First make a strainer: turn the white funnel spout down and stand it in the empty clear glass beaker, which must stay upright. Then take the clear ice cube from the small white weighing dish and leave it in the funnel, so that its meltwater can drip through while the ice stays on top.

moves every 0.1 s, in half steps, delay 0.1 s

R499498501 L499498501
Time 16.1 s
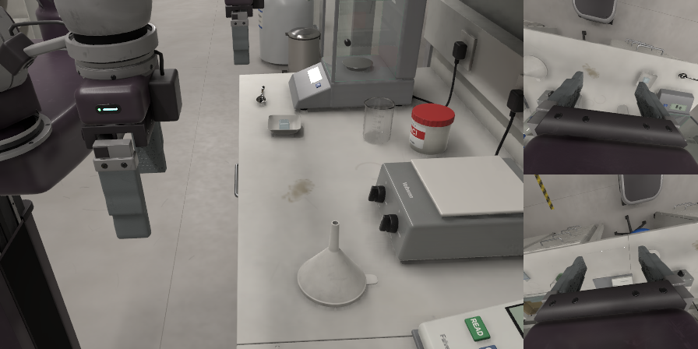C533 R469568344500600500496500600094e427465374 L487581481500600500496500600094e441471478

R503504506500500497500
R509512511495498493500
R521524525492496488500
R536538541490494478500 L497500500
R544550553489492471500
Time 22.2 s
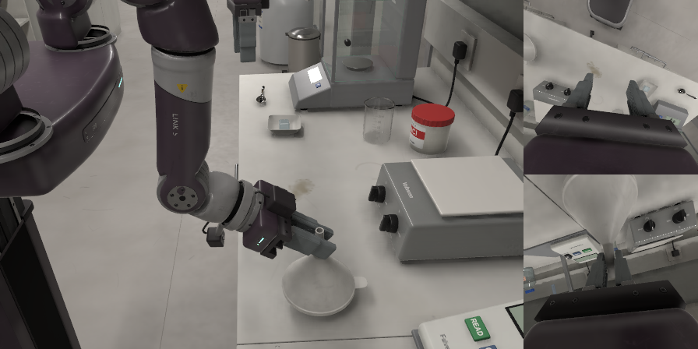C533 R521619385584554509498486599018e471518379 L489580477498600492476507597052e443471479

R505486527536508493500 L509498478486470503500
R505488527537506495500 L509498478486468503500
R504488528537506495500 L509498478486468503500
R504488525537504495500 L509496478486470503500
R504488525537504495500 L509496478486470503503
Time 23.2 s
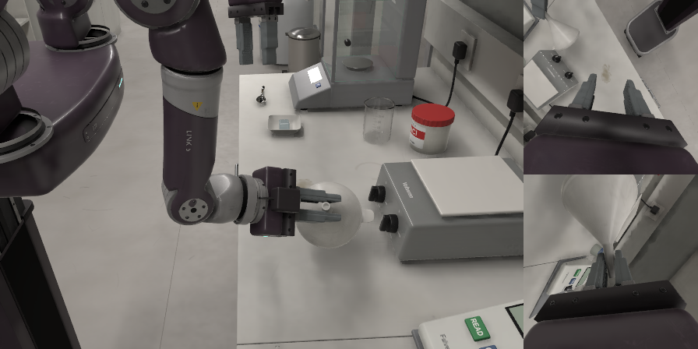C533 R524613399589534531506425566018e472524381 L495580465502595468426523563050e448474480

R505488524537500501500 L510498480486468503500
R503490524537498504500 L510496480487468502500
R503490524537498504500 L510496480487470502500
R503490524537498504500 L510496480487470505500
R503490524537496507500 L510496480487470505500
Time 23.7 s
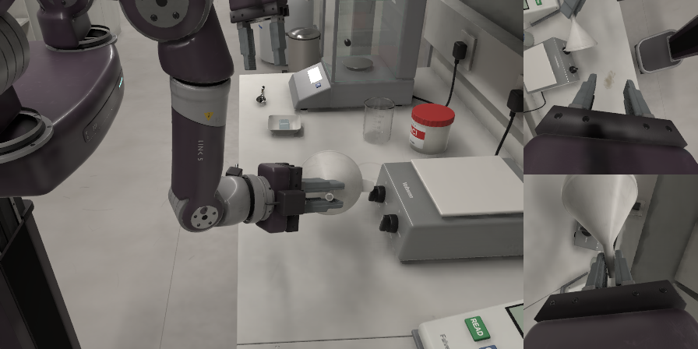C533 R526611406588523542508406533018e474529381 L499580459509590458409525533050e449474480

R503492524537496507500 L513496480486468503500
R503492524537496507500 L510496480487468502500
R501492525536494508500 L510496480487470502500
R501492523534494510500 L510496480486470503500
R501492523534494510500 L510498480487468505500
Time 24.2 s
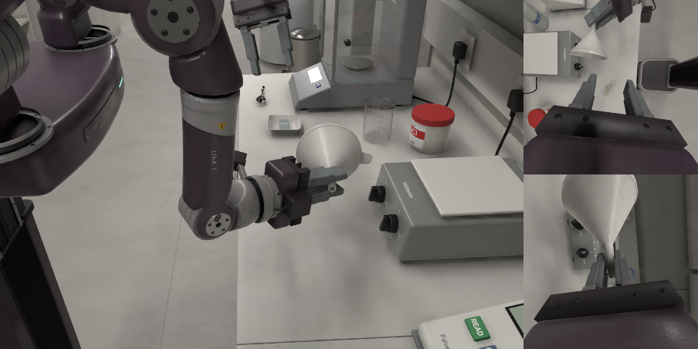C533 R528609413584513552515401500018e476533382 L503579453520585452403523502050e449475479

R503494524536492511500 L511496483489468503500
R502494521536492511500 L511496483487470502500
R501492520533492511500 L512496481486470503500
R501494523532490513500 L512496481486470503500
R501494523533490514500 L512496481489468503500
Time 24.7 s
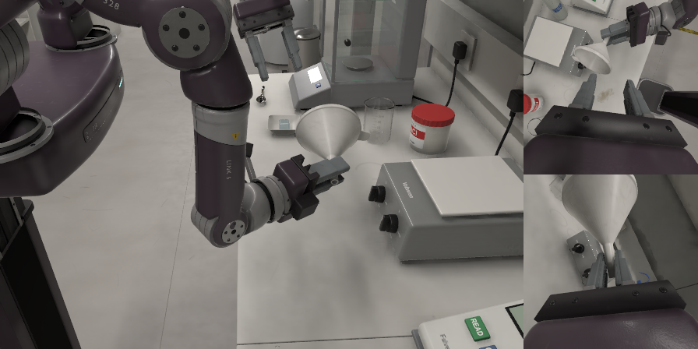C533 R529608419580504560526407473018e478536383 L506579449530581449405518474050e449475477

R501494523533490514500 L511496483489468503500
R502494521533490514500 L511496483486470503500
R501494523533488514500 L511496485487472502500
R500496521532488516500 L511496485490474502500
R499496518528488514500 L507496490493482502500
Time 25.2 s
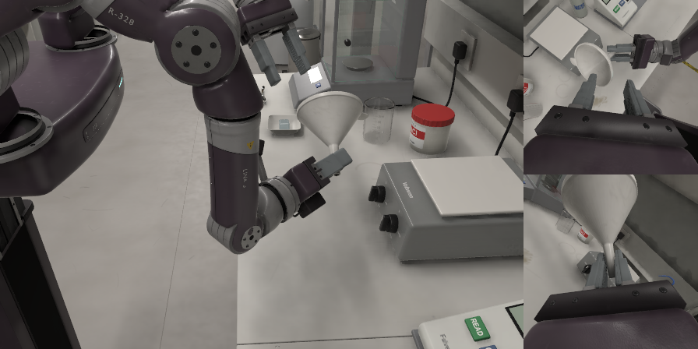C533 R530606425572493569543427447018e481542384 L510578444542576451417510444050e448476474

R499496516525490514500 L501498493496488502500
R499496513519492509500 L500498497497494500500
R498498509512496505500
R499496504506498503500
hold
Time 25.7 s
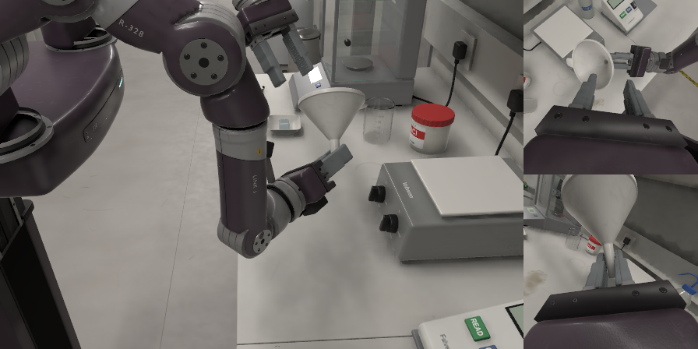C533 R530606428569488572552439440018e481545386 L511578443544576452421508440050e447476474

hold
hold
hold
L497498500
L496496499
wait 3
L504512493500500500492
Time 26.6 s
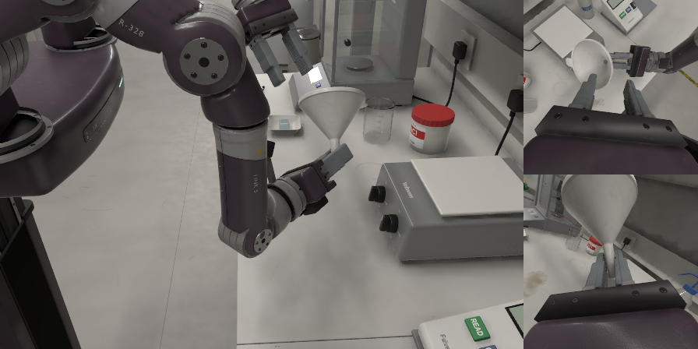C533 R530606428569488572552439440018e481545385 L511578443544576452420508440050e447476474

L512526481500500500482
L520538472501500499500
L525544469
L519536476
L509520487
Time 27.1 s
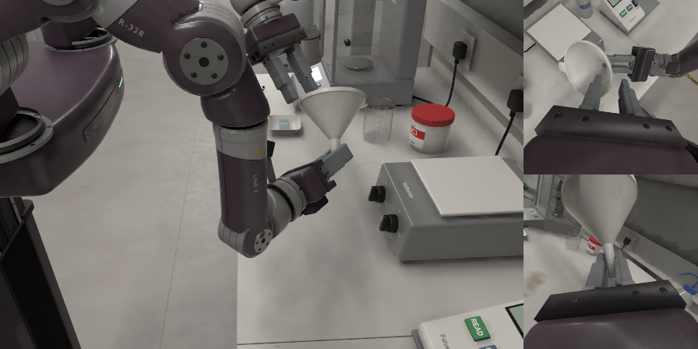C533 R530606428569488572552439440018e481545385 L515586437544576452420509440032e454482470

L503506494499498499500
hold
hold
L499498501500500500468
L499500501
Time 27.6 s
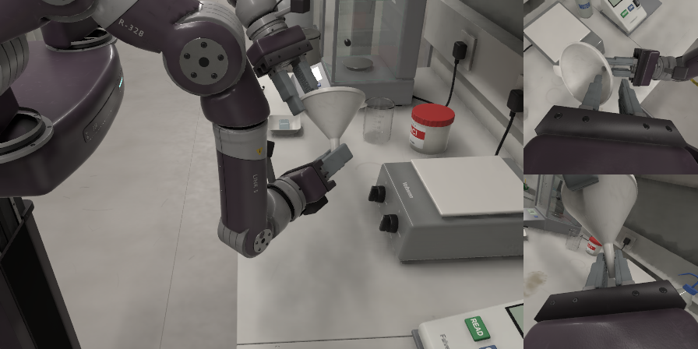C533 R530606428569488572552439440018e481545385 L517589436545575452421509439032e457485469

L497500500
hold
R497498500
hold
hold
R497498500500500500532
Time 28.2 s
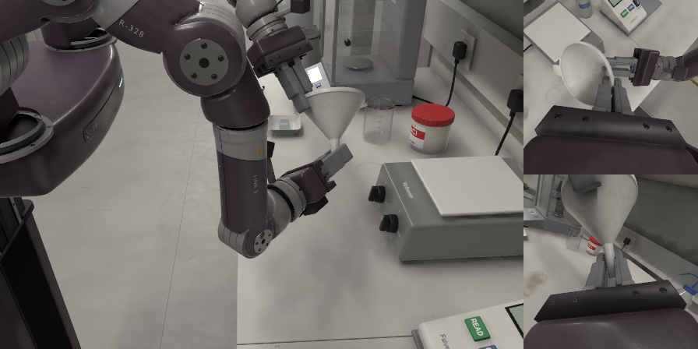C533 R530606428569488572552439440018e481545385 L517589436545575452421509439008e457485469

hold
hold
hold
hold
R491500492 L500498503501500499500
R482500484500500500511 L502498510504502498500
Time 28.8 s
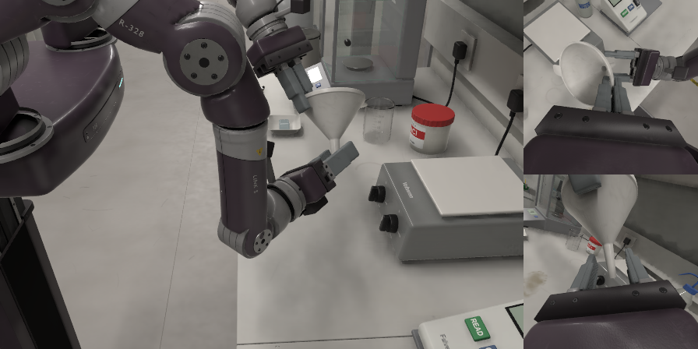C533 R530606428569488572552439440050e481545385 L517589436545575452421509439008e457485469

R467502468 L510500531508508497500
R452504451500500500525 L521502551513512495500
R448504444 L532504575517518494500
R448504447500500500511 L540506593524522492500
R460502461 L543508604527524492500
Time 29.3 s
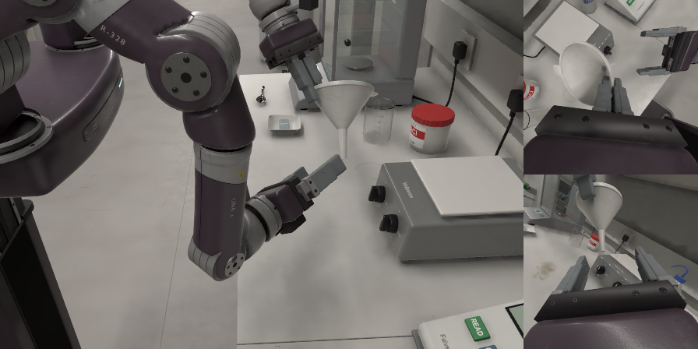C533 R520607417569489571552439440094e479545376 L523590449543579455415518451008e460485474

R473500476 L543506607528524490500
R485498489 L542504606526524489500
L543504604526524489500
L544504603528524490500
L546504604528524490500
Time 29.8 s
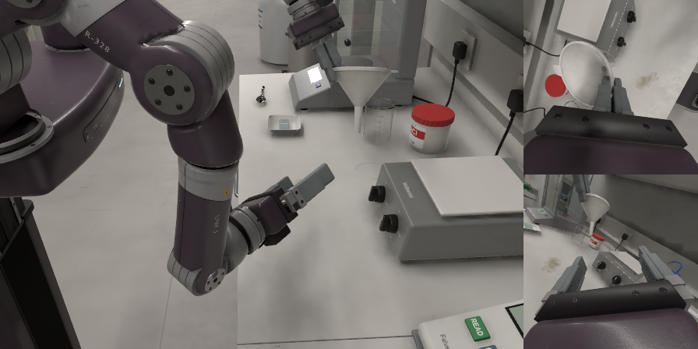C533 R515608412569489571552439440094e477546369 L535592477541585465409535478008e467489487

L546504604526524489500
L546504604526524489500
L546502607528524490500
L543502604526524489500
L541504597525524490500
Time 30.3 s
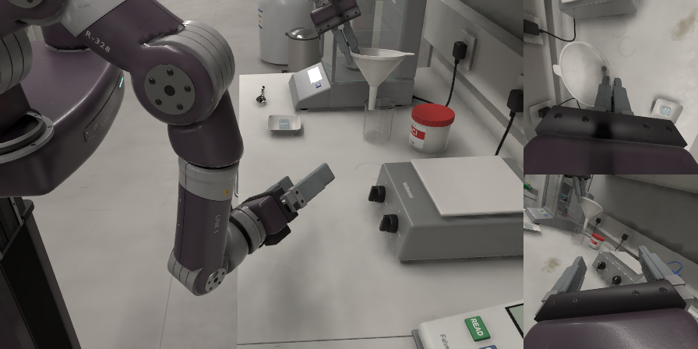C533 R515608412569489571552439440094e477546369 L549594508541588478412545513008e473501501

L538502586522520490500
L530500562518514492500
L517498537511510494500
L508496515506504497500
hold
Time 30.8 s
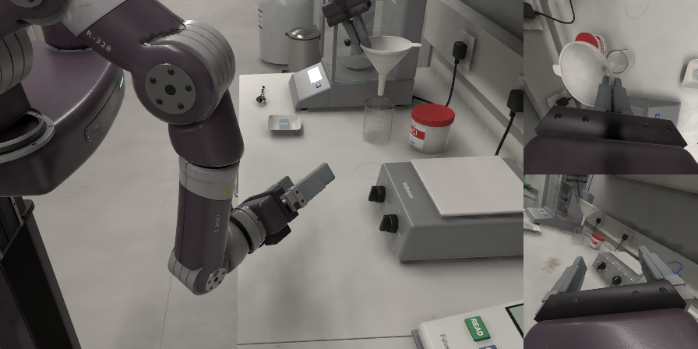C533 R515608412569489571552439440094e477546369 L556595524544589484416546529008e476508507

L497498497
L497498497
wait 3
L498498496
hold
hold
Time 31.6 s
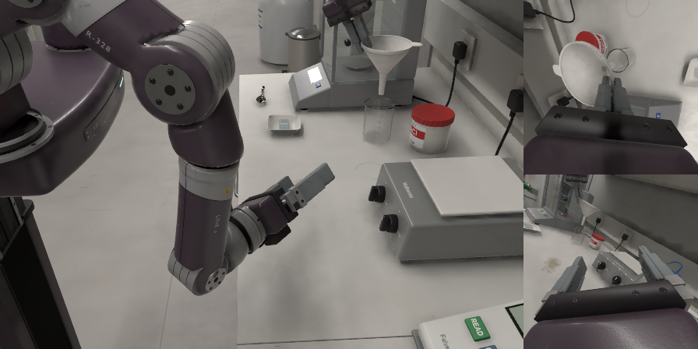C533 R515608412569489571552439440094e477546369 L557595523544589484416546529008e476509507

hold
L497510497
L496528496
L496552496
L496568496499500499500
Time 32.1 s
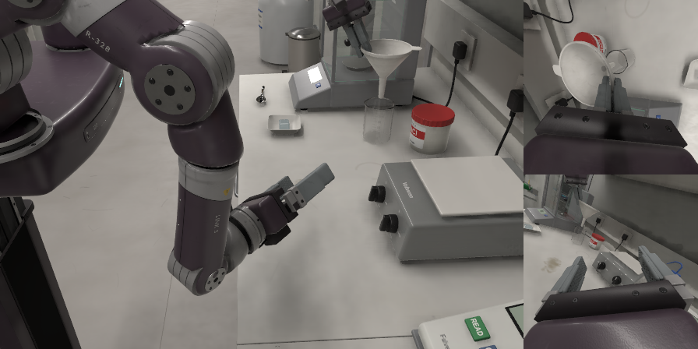C533 R515607412569489571552439440094e477546369 L556598523543589484416546529008e477511507

L497576497
L499572499500500500500
L499554499
L496538499
L496522499
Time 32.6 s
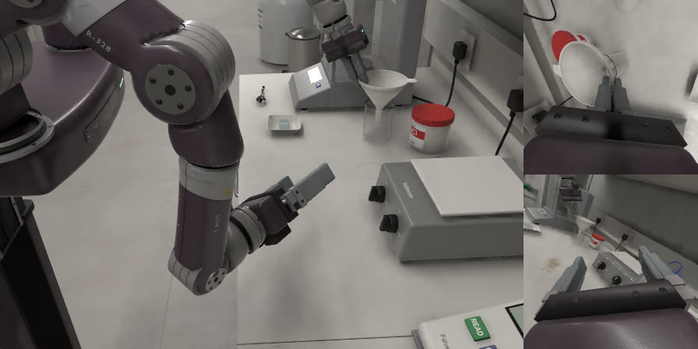C533 R515608412569489571552439440094e477546369 L556617522543589483416546529008e481523509

L499512499
L499504499
L499500499500500500522
hold
hold
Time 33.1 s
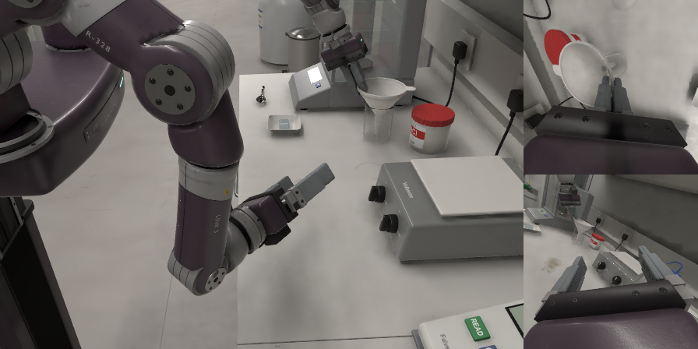C533 R515608412569489571552439440094e477546369 L556621522543589484416546529008e481526509

hold
hold
hold
L492490500
L486478503500500500505
L476466505
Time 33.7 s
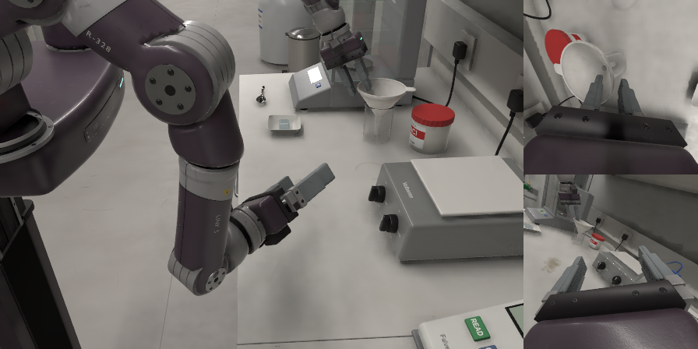C533 R515608412569489572552439440094e477546369 L555619523543589484416546529035e481524509

L465460509500498503510
L448468512502494510500
L434482513502488515505
L421500515502484521500
L413516515504482525500
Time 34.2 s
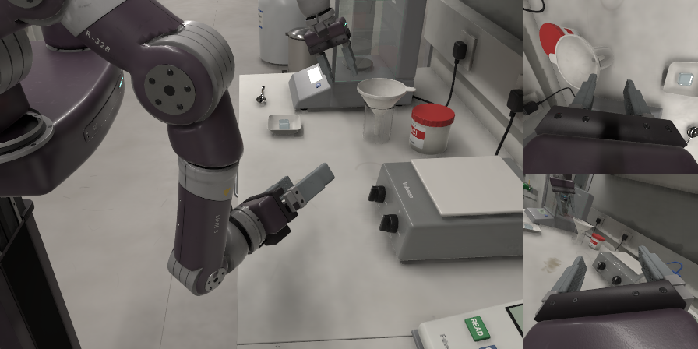C533 R515607412569489572552439440094e477546369 L541613527536593488410538523050e475512510

L410528515504480528500
L414536517504480528500
L419546515504480528500
L424554512504480528500
L433556512505480527500
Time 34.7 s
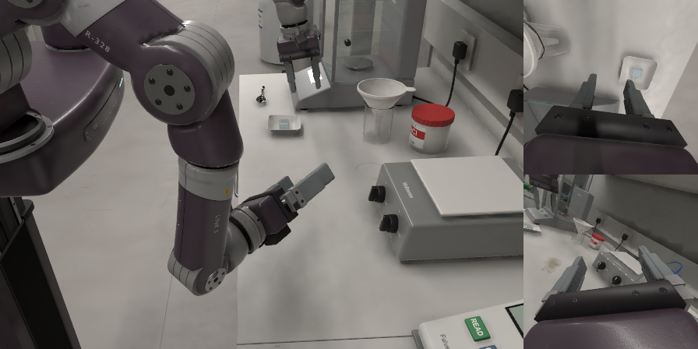C533 R515607412569489572552439440094e477546369 L521622531516599496402516508050e474510511

L442552510505482524500
L459538506504488517500
L473522503503492511500
L486508501
L493502499
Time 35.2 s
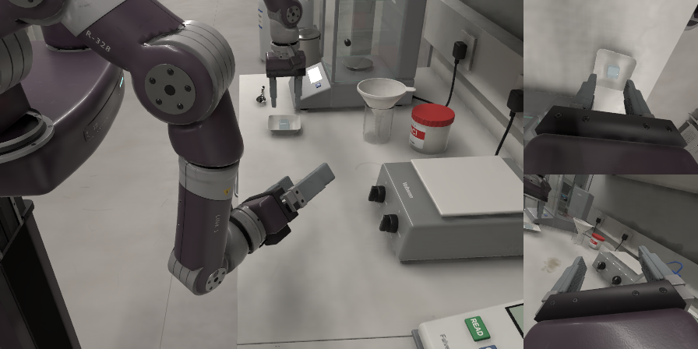C533 R515608412569489571552439440094e477546369 L510633533500600500400500496050e476518513

hold
hold
L499510499500500500503
L497522497500500500493
L496538499
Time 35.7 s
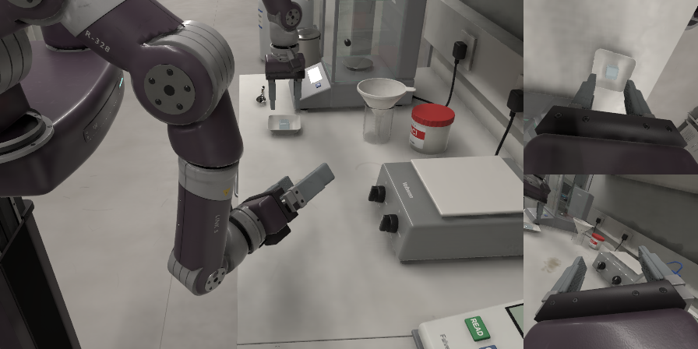C533 R515608412569489571552439440094e477546369 L510635533500600500400500496051e476519514

L496548499500502500500
L496544499
L497534497
L499522499
L499512499501500499503
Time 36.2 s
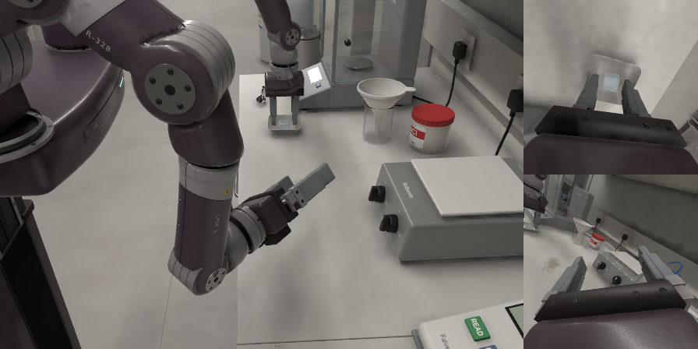C533 R515608412569489571552439440094e477546369 L509646533499600500400499497043e478528515

L499504499
L497502497500500500496
hold
L496500499500500500490
L499498499500500500480
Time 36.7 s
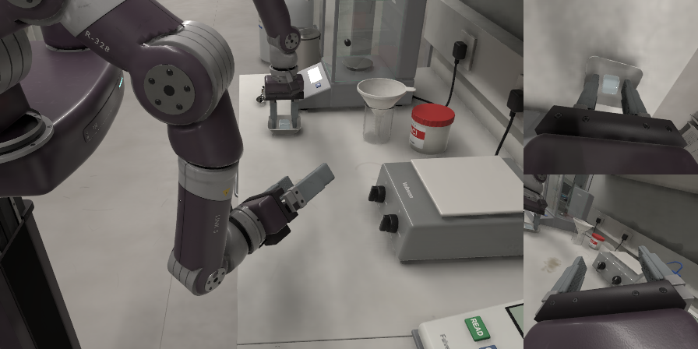C533 R515608412569489571552439440094e477546369 L509647533500600500400500497034e478530515

L499496499
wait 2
L497498500500500500495
hold
L499498499
hold
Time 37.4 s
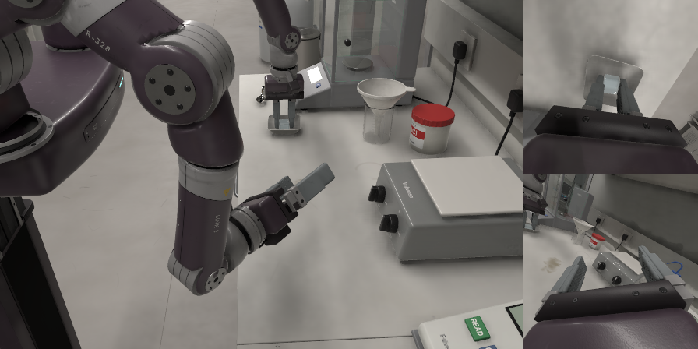C533 R515608412569489571552439440094e477546369 L509647533500600500400500497026e478530515

L499496499
L499488499
L499476499
L508456497503502497500
L521436495503504494500
L536426490504506493500
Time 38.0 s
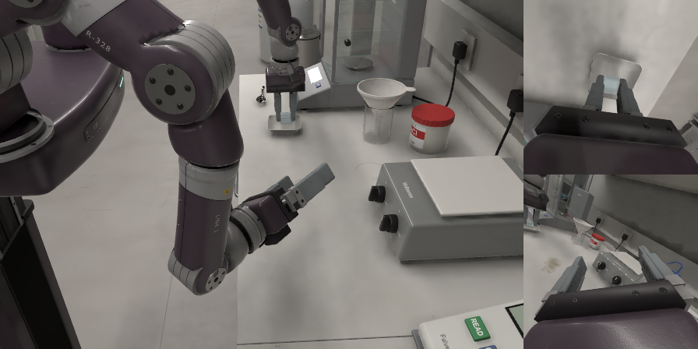C533 R515608412569489571552439440094e477546369 L512638533502600501400502498026e477522513

L553422486505508491500
L566420484505510488500
L571422484505512486500
L574422484506510484500
L576422482506510484500
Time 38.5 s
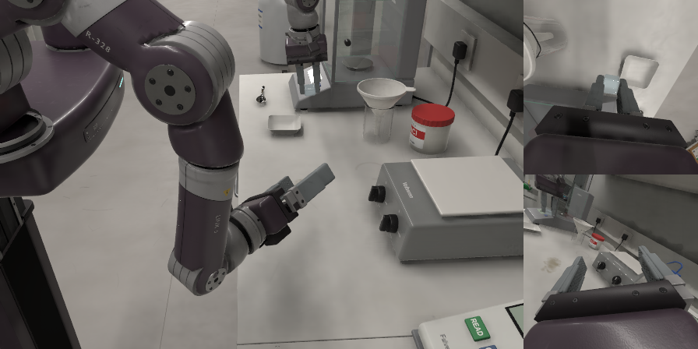C533 R515608412569489571552439440094e477546369 L528620529512599505401512507026e477512507

L577434481506510484500
L583448481506510484500
L592466479506510484500
L599482477506512484500
L595492479504510484500
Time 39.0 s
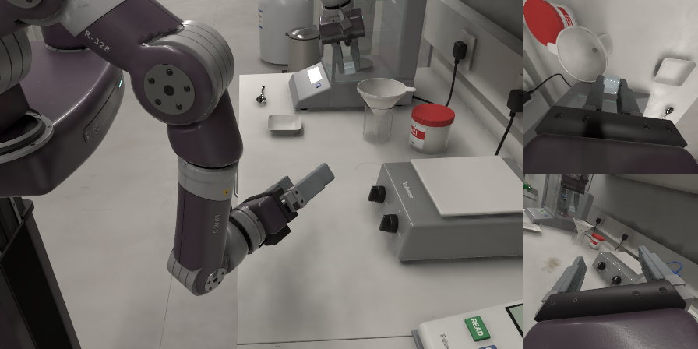C533 R515607412569489571552439440094e477546369 L551606523526596509405525517026e480511500

L584498482504508484500
L560500487504506487500
L535500491502504491500
L515498495
hold
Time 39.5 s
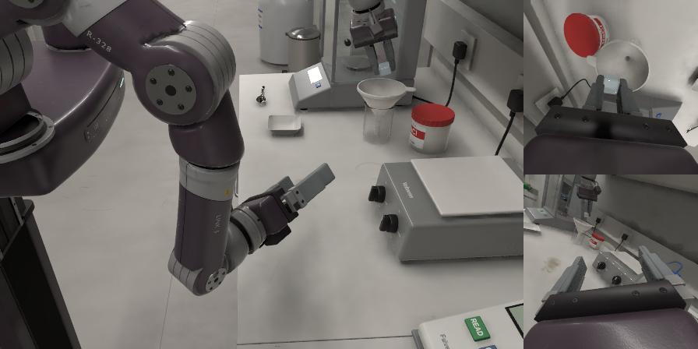C533 R515608412569489571552439440094e477546369 L569606519536593510409533523026e486524497

hold
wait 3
L496500502
hold
hold
hold
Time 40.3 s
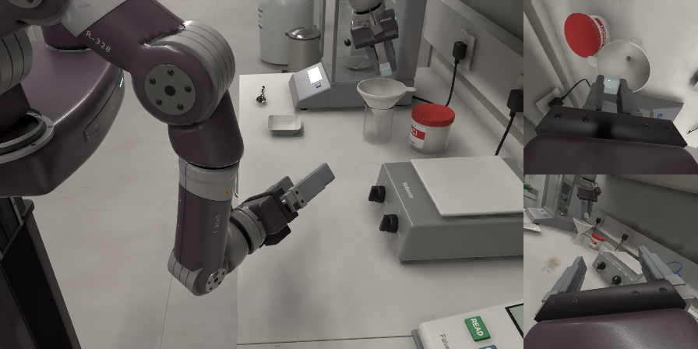C533 R515608412569489571552439440094e477546369 L569606520536593510409533523026e486524497

L497512497
L498532496
L498554496
L498566496
L497560494
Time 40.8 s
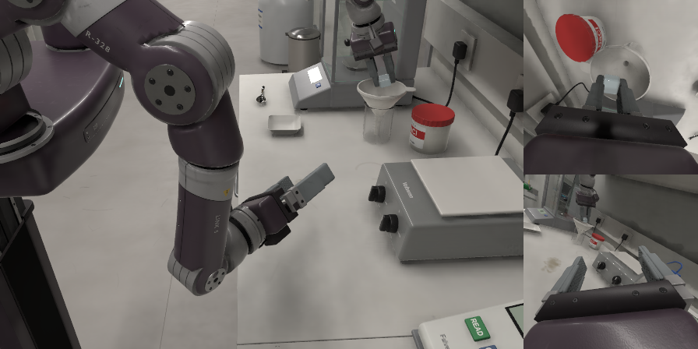C533 R515608412569489571552439440094e477546369 L569615519536593510408533523026e487529497

L497544497
L496528499
L496514499
L496504499
L496500499500500500514
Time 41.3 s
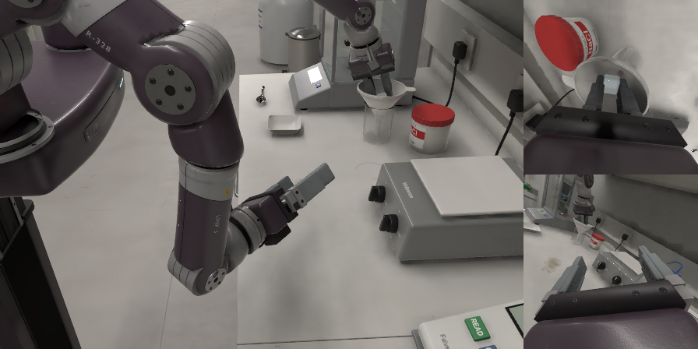C533 R515607412569489571552439440094e477546369 L569624519536593510409533523026e488538497

L499498499500500500508
hold
hold
hold
hold
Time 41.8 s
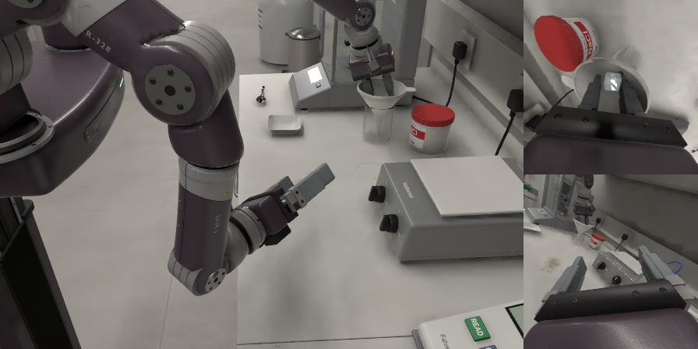C533 R515608412569489571552439440094e477546369 L569625519536593510409533523034e488538497

hold
L496486499
L493472499500500500505
L487452496
L478436494500500500522
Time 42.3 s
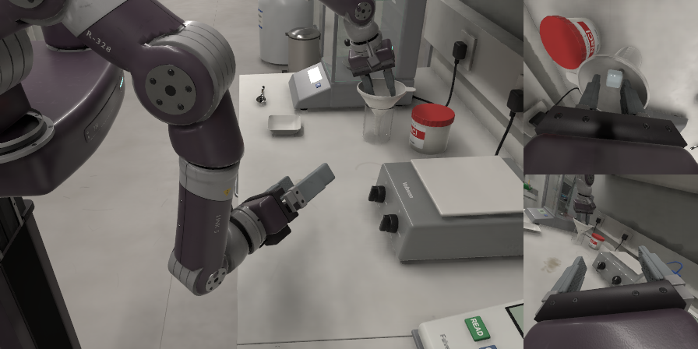C533 R515608412569489572552439440094e477546369 L568619519536593510409533523039e488532497

L464424489
L451418485500500500525
L441422484
L441434484500500503509
L453452487
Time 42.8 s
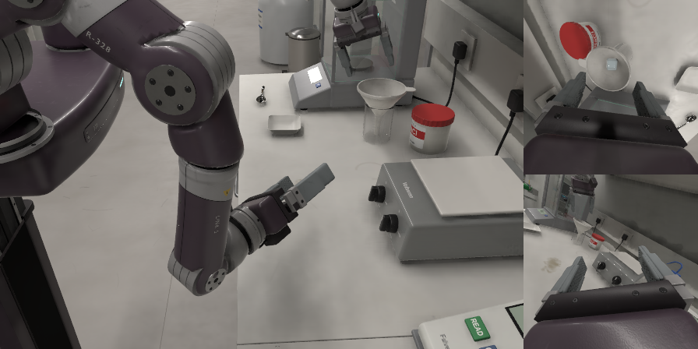C533 R515607412569489572552439440094e477546369 L557601516537592510409534523094e481511495

L470470491
L484486496
hold
hold
hold
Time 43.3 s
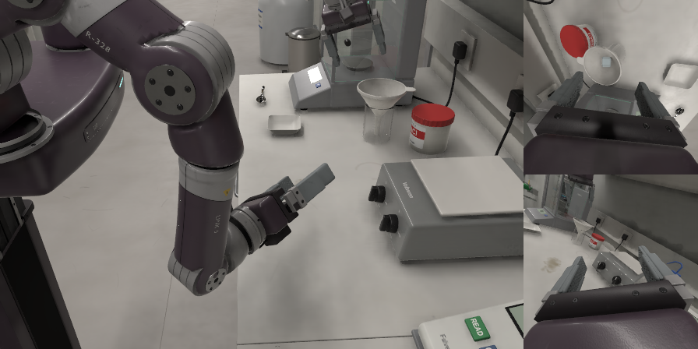C533 R515608412569489572552439440094e477546369 L552596514536593510409533523094e476502494

hold
hold
hold
hold
hold
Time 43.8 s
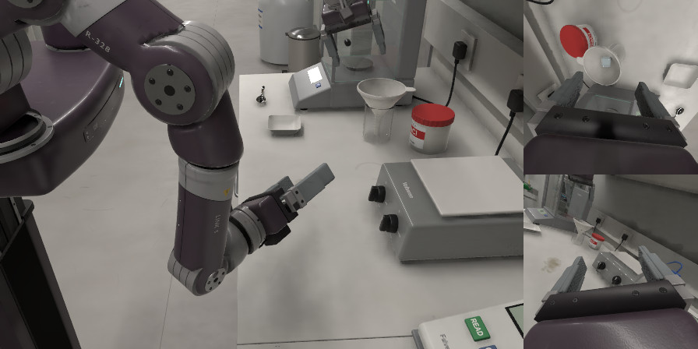C533 R515608412569489571552439440094e477546369 L552596514536593510408533523094e476502494

hold
hold
hold
hold
hold
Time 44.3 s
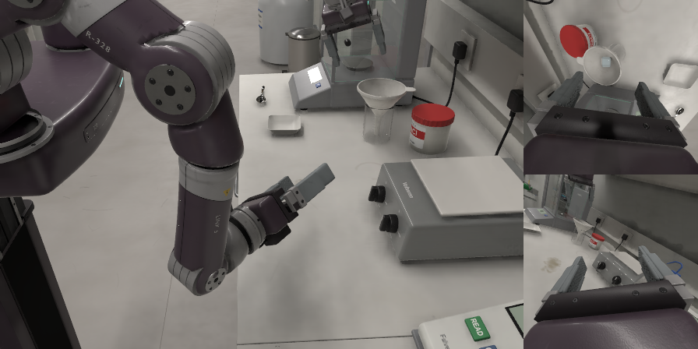C533 R515608412569489571552439440094e477546369 L552596514536593510408533523094e476502494

done
